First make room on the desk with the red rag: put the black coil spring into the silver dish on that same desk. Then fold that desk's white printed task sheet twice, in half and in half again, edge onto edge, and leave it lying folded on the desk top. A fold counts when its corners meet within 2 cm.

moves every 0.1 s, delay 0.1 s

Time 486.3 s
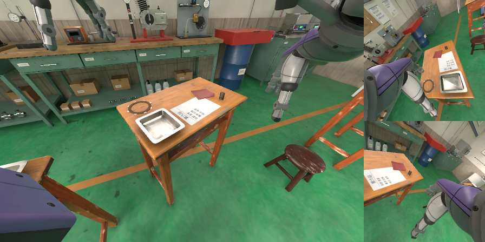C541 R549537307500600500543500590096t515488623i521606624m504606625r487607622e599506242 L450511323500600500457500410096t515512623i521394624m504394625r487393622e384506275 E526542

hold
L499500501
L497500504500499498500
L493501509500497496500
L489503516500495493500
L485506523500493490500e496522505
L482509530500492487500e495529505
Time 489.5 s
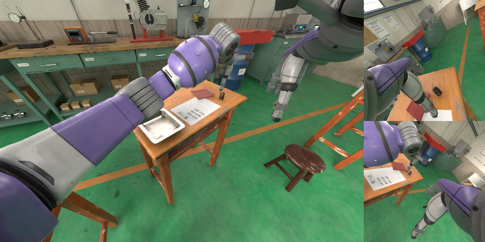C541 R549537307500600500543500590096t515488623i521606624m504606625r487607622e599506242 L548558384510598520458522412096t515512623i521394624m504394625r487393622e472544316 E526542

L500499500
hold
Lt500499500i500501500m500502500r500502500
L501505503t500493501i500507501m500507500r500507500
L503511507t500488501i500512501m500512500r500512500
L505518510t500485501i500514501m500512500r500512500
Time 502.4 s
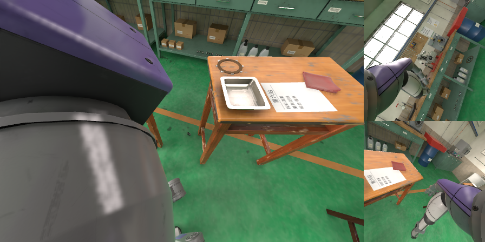C557 R587532259500600500591500541096t515488623i521606624m504606625r487607622e583501177 L512499401513571569426554459008t515464624i521441626m504442626r488441622e422498327 E566557

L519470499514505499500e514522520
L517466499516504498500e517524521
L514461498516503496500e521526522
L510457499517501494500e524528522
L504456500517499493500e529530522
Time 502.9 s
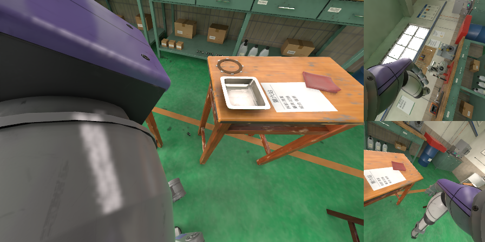C557 R587532259500600500591500541096t515488623i521606624m504606625r487607622e583501177 L521480401521550584427565479008t515464624i521441626m504442626r488441622e430509338 E566557

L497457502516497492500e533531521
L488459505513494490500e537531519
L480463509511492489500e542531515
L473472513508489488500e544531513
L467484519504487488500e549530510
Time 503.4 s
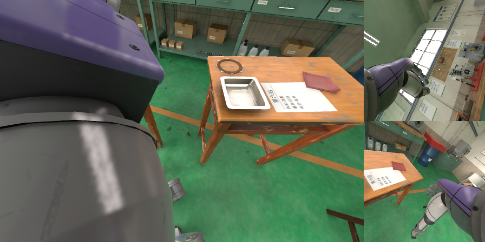C557 R587532259500600500591500541096t515488623i521606624m504606625r487607622e583501177 L515458404519526595440579491008t515464624i521441626m504442626r488441622e448524348 E566557

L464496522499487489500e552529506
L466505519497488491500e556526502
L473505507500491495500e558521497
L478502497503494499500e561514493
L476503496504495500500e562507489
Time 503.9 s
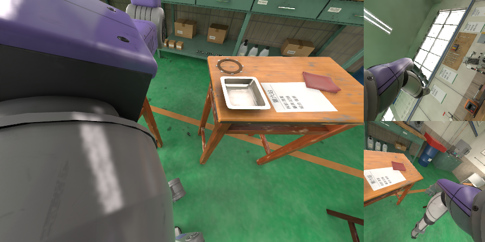C557 R587532259500600500591500541096t515488623i521606624m504606625r487607622e583501177 L498457411505523597455588481008t515464624i521441626m504442626r488441622e475538350 E566557

L472509502503495498500e558500486
L471519508501494496500e559497481
L472532515497494493500e555493478
L475543520493495489500e548491477
L481552523490496486500e541490477
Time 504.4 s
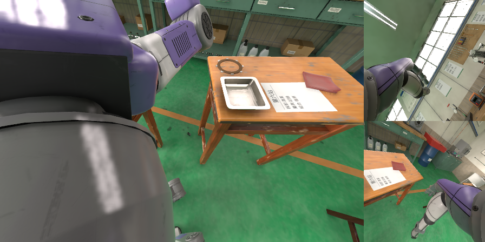C557 R587532259500600500591500541096t515488623i521606624m504606625r487607622e583501177 L484468415499523597464591478008t515464624i521441626m504442626r488441622e505538342 E566557

L491560522487497486500e538489476
L503562518486498488500e533489476
L512563514486499491500e530488476
L520561510486501493500e527488476
L524555506487502495500e523488478
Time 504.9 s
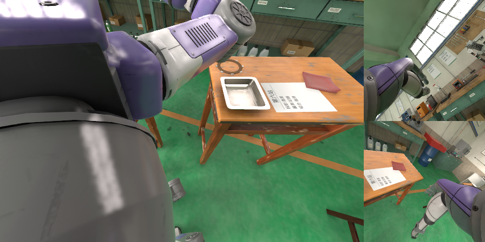C557 R587532259500600500591500541096t515488623i521606624m504606625r487607622e583501177 L484500425504544590484589457008t515464624i521441626m504442626r488441622e523533330 E566557

L527549502488502496500e520488479
L527544499489503497500e517490481
L526538497491503499500e513491483
L521529497493503500500e509492488
L517521497494502500500e507494490
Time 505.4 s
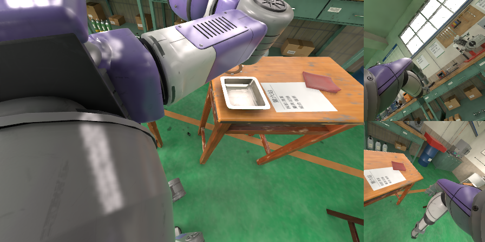C557 R587532259500600500591500541096t515488623i521606624m504606625r487607622e583501177 L498524425511559580486580442008t515464624i521441626m504442626r488441622e533528319 E566557

L512515497496501499500e505496493
L506506498498501499500
hold
hold
hold
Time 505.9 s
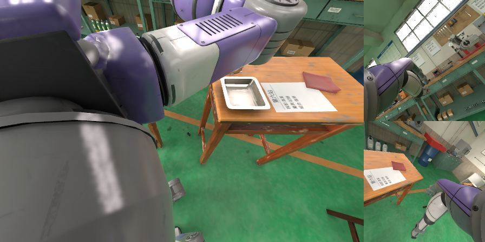C557 R587532259500600500591500541096t515488623i521606624m504606625r487607622e583501177 L502529424513563577485578439008t515464624i521441626m504442626r488441622e535526316 E566557

Le499509501
Le497529502
Le493543504
Le488548506
L501500500500500500500e483547507
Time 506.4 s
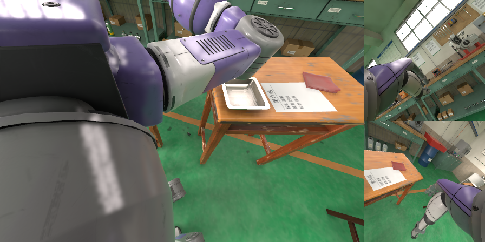C557 R587532259500600500591500541096t515488623i521606624m504606625r487607622e583501177 L502529424513563576485577439008t515464624i521441626m504442626r488441622e534536317 E566557

Le479545507
L500501500e474544508
Le470541509
Le467538509
Le463535510
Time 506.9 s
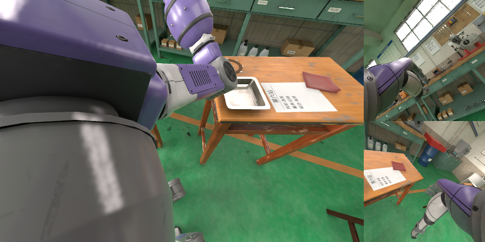C557 R587532259500600500591500541096t515488623i521606624m504606625r487607622e583501177 L502529424512563576485577438008t515464624i521441626m504442626r488441622e522559321 E566557

Le459532510
L500501501e456528510
Le461520508
hold
hold
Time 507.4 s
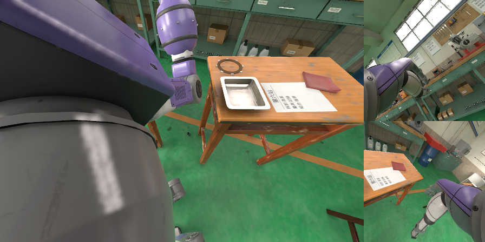C557 R587532259500600500591500541096t515488623i521606624m504606625r487607622e583501177 L502529424512563577485577439008t515464624i521441626m504442626r488441622e502574326 E566557

hold
L500514495497500501500
L500529490493500502500
L501540487490500502500
L501546486489500502500
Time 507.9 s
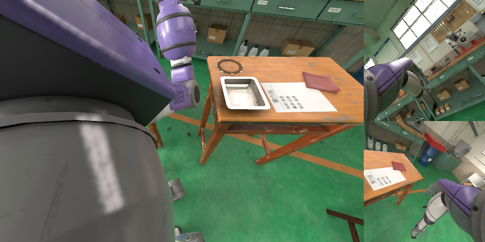C557 R587532259500600500591500541096t515488623i521606624m504606625r487607622e583501177 L502537421512568572484573434008t515464624i521441626m504442626r488441622e501577324 E566557

L500548485489500503500
L500550484488500503500
L500550484488500503500
L500551484487500503500
L501549485488500503500
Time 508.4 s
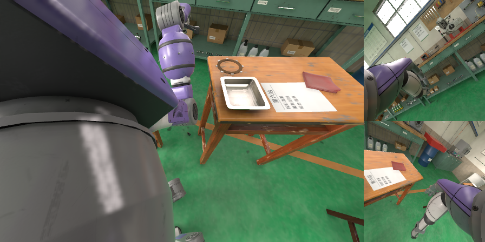C557 R587532259500600500591500541096t515488623i521606624m504606625r487607622e583501177 L502564412508582557481557420008t515464624i521441626m504442626r488441622e499587313 E566557

L501549485488500503500e501511480
L501550485488500503500
L501551485488500503500
L500550485488500502500
L500550484488500502500
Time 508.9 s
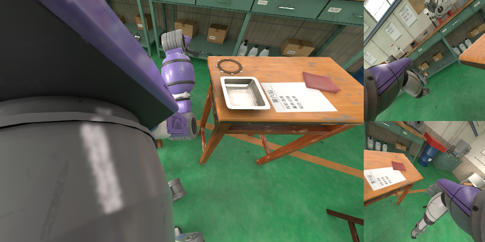C557 R587532259500600500591500541096t515488623i521606624m504606625r487607622e583501177 L503590404504592538478538410008t515464624i521441626m504442626r488441622e498593303 E566557

L501549485488500503500
L501549485488500503500e500505486
L501550485488500503500e501504487
L501550485488500503500
L500550485489500503500
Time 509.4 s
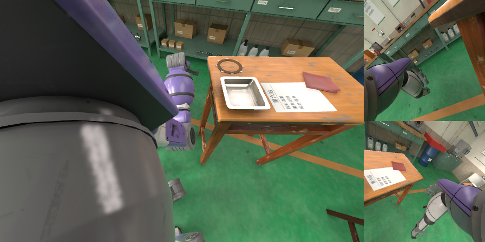C557 R587532259500600500591500541096t515488623i521606624m504606625r487607622e583501177 L503616395499598518477517404008t515464624i521441626m504442626r488441622e497597294 E566557

L500551484488499503500
L501550484488499503500
L502550484488500502500
L502550482489501502500e499502496
L503550480491501502500e499502494
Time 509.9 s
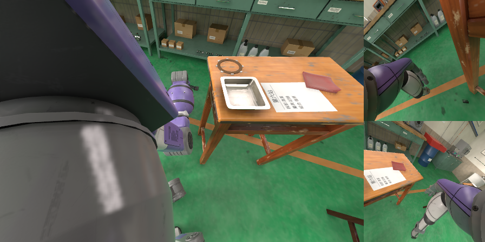C557 R587532259500600500591500541096t515488623i521606624m504606625r487607622e583501177 L503643386494600496477495403008t515464624i521441626m504442626r488441622e495598291 E566557

L504547478494502501500e495503491
L503546477496502501500e484507489
L505548475497502500500e477509489
L506546475497503500500e479508491
L505544475497503500500
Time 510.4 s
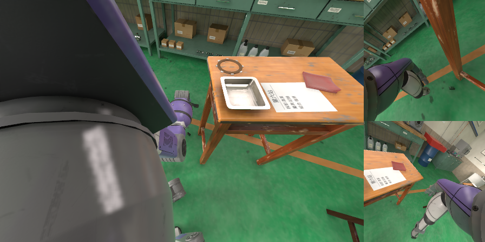C557 R587532259500600500591500541096t515488623i521606624m504606625r487607622e583501177 L505668374492599487474485405008t515464624i521441626m504442626r488441622e489601287 E566557

L504540476497502500500
L505534479498502500500
L504524486499502500500
L502513492
L500505497
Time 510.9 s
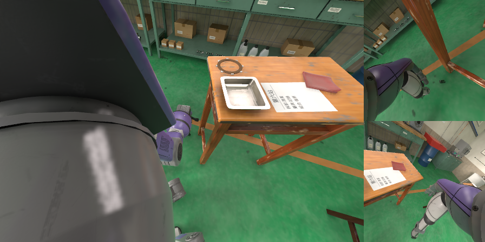C557 R587532259500600500591500541096t515488623i521606624m504606625r487607622e583501177 L507685363491598483470481406008t515464624i521441626m504442626r488441622e486602284 E566557

hold
hold
hold
R500504500e502506501 L500503500e497503501
R501509500e504515503 L499508500e494510501
R501515501e507523505 L499515500e493517501
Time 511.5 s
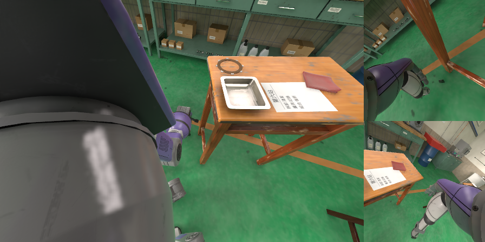C557 R587532259500600500591500541096t515488623i521606624m504606625r487607622e583501177 L507686363491598483470481406008t515464624i521441626m504442626r488441622e485602284 E566557

R501520501e508528505 L499520500e493523501
R500525501500500501500e508532505 L499525500e493525502
R501528500e509532505 L499527500e494525503
R501525500e508529504 L500524500e495524502
R500522500e507526504 L500522500e496524500
